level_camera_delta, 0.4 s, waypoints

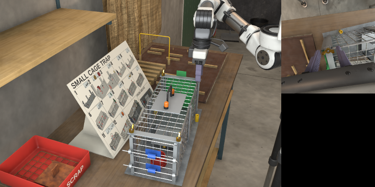R 217 553 1067, 0 100 0, -30 0 -95, 43. Base. Camera 732, -1 51 86, 100 2 0

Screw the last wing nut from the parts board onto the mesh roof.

R499500500500442500500 B500500500
